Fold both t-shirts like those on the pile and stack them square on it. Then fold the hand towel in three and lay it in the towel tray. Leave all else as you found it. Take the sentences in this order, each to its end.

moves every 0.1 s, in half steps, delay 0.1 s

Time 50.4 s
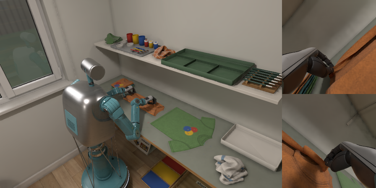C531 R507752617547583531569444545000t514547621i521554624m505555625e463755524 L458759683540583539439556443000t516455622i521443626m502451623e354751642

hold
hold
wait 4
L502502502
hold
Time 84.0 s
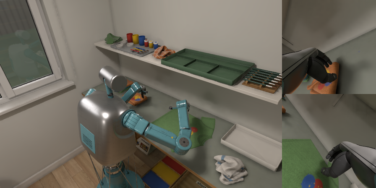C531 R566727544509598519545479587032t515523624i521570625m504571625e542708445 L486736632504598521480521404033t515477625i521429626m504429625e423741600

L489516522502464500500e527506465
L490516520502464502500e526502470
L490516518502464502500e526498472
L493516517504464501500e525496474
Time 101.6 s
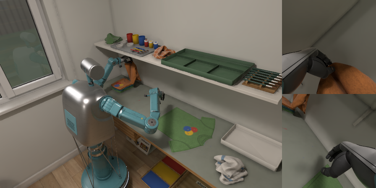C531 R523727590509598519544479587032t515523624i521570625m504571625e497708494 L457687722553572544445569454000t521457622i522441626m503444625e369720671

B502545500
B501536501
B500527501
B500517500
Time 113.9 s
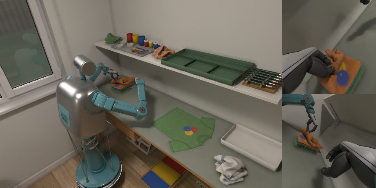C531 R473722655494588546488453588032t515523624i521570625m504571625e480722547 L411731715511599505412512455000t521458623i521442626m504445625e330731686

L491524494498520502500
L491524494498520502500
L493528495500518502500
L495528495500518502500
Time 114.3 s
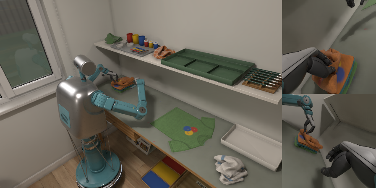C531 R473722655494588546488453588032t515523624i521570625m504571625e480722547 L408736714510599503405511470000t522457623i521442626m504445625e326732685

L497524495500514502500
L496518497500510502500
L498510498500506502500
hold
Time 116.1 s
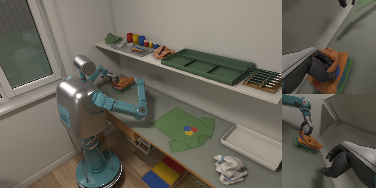C531 R473722655494588546488453588032t515523624i521570625m504571625e480722547 L407740712509600502404509474029t515475625i521431626m504431626e324733684

L493450495502478498500
L491456492502478498500
L489464492500476498500
L489468494500472498500
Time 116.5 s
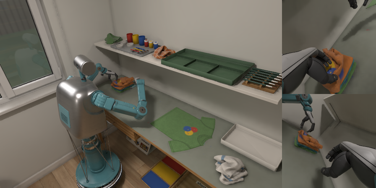C531 R473722655494588546488453588032t515523624i521570625m504571625e480721547 L406732711510599505409511461040t515481625i521426626m504426626e326731685

L487472495503470496500
L486474497503470496500
L484476499502470498500
L484478499502470498500
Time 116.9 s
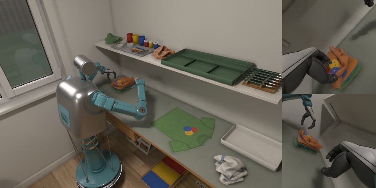C531 R473722655494588546488453588032t515523624i521570625m504571625e480722547 L403724710511599508420514441040t515481625i521426626m504426626e327731686

L482480499503468496500e500488508
L480484498503470496500e489480514
L482488500502476498500e487478516
L487492502502482498500e492484511
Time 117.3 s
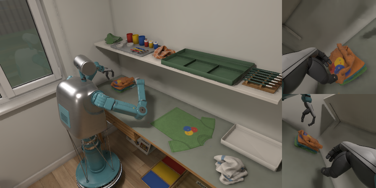C531 R473722655494588546488453588032t515523624i521570625m504571625e480722547 L399720710511599513436517425040t515481625i521426626m504426626e327728688

L493494503500490500500e497490506
L498498500500496500500
hold
hold
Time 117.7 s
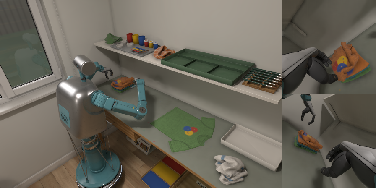C531 R473722655494588546488453588032t515523624i521570625m504571625e480721547 L397719710510598514443517420040t515481625i521426626m504426626e326726690

hold
Le509508496
Le527524485
Le542536474
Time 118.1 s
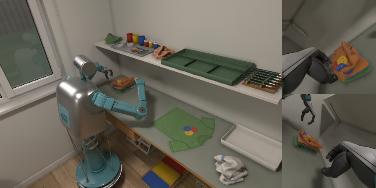C531 R473722655494588546488453588032t515523624i521570625m504571625e480721547 L397719710510598514443518420040t515481625i521426626m504426626e327726689

Le549538469
L500500500e549534469
Le535522476
hold
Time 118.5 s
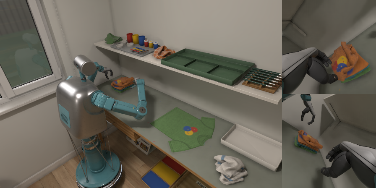C531 R473722655494588546488453588032t515523624i521570625m504571625e480722547 L397719710510598514443518420040t515481625i521426626m504426626e336734683

hold
hold
hold
L518500493502504498500t500499500i500501500m500501500
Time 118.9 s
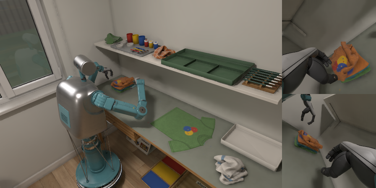C531 R473722655494588546488453588032t515523624i521570625m504571625e480721547 L397719710510598514443517420040t515481625i521426626m504426626e338735682

L536502485505510495500t500498500i500502500m500502500
L554508472507514493500
L566510464510516490500t500497500i500503500m500503500
L575510462512518490500t500494499i500504499m500502499
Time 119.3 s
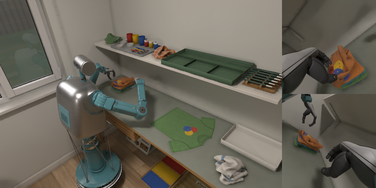C531 R473722655494588546488453588032t515523624i521570625m504571625e480721547 L406720706515597517438523425036t515479625i521428626m504428626e340736680

L574508466512518490500t500498500i500502500m500502500
L560504473510516492500t500496499i500503499
L542502482508512491500t500492498i500506499m500503499
L522500490t500501500i500500501m500501500
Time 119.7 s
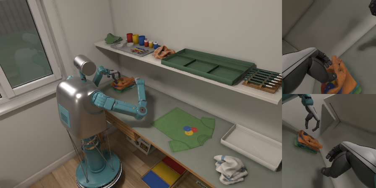C531 R473722655494588546488453588032t515523624i521570625m504571625e480721547 L420721700523595523431532435028t516474624i521432625m504430625e345739677

Li500498501
hold
hold
B500504503
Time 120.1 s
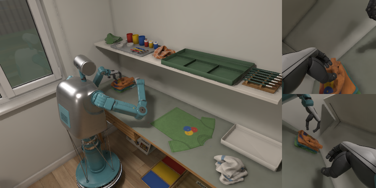C531 R473722655494588546488453588032t515523624i521570625m504571625e480721547 L422721699525594524431534436030t515476624i521431626m504431625e346739676

B501516512
R497500504 B501532524
R495500507 B501542531
B502542531
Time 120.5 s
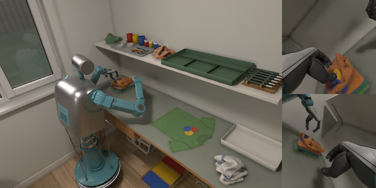C531 R462723668491588546484453587032t515523624i521570625m504571625e476721557 L409721709524594525434534433030t515476624i521431626m504431625e337739680

B502532523
L505500497 B501516511
hold
hold
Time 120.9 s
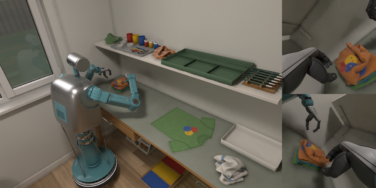C531 R447722683489589545479454586032t515523624i521570625m504571625e466721576 L392721721523594526438534429030t515476624i521431626m504431625e319739689

hold
hold
hold
hold
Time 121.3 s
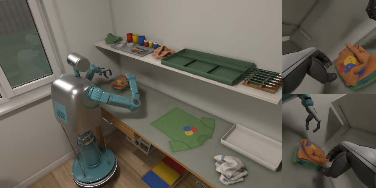C531 R448722682489588545479453586032t515523624i521570625m504571625e467721575 L393721720522594526438534429030t515476624i521431626m504431625e320739689

hold
hold
R503500515499500494500
R506500532496500487500t500498500i500502500m500502500
R507502546496500481500
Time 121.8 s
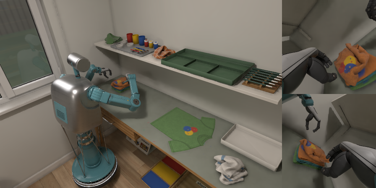C531 R449722683490589545478454586032t515523624i521570625m504571625e467721576 L393721720522594526438534429030t515476624i521431626m504431625e320739689

R508502554494500476500t500498500i500502500m500502500
R507506560493500472500
R506508562493500472500t500498500i500502500m500502500
R506508562495500473500
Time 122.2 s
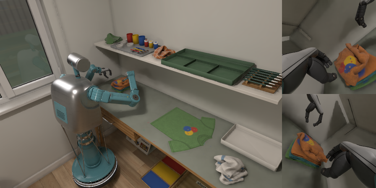C531 R451723694505591541471462588037t515521624i521573625m504573625e465717588 L393721720522594526438534429030t515476624i521431626m504431625e320739689

R507506560495500473500t500497500i500502500m500502500
R505506560495502473500i500502500m500502500
R503508558495502473500t500497500i500502500m500502500
R501512555495500475500
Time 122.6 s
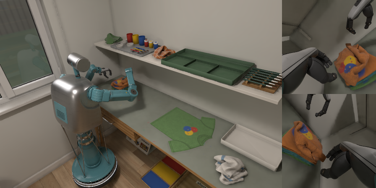C531 R453725707523590537465472589042t515518624i521575625m504575625e461712601 L393721720522594526438534429030t515476624i521431626m504431625e320739689

R499514555494498476500i500501500m500501500
R500514553497496485500
R502516551498496491500
R505518548499496496500
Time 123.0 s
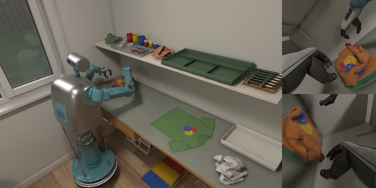C531 R453728719536587534460482590045t515517624i521577625m504577625e454707612 L393721720522594526438534429030t515476624i521431626m504431625e320739689

R503520545498494498500
R501518539
R499516526500496500500
R499510514
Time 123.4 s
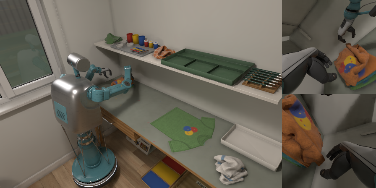C531 R454731727537587533457484589045t515517624i521577625m504577625e446703621 L393721720522594526438534429030t515476624i521431626m504431625e320739689

R501504504
hold
hold
hold
R499506504
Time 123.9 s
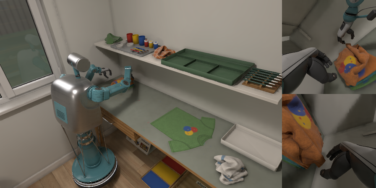C531 R454733730536587534455484588045t515517624i521577625m504577625e444702622 L393721720522594526438534429030t515476624i521431626m504431625e320739689

R498512510
R497518514
R498522512e486492511
R500528508e491494506
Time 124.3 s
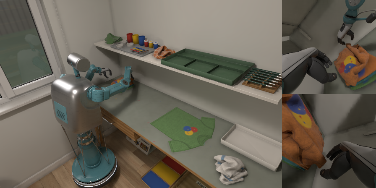C531 R454735731536587534455484588045t515517624i521577625m504577625e442702624 L393721720522594526438534429030t515476624i521431626m504431625e320739689

R501530504e495498505
R500530502e498502502
R500522500
hold
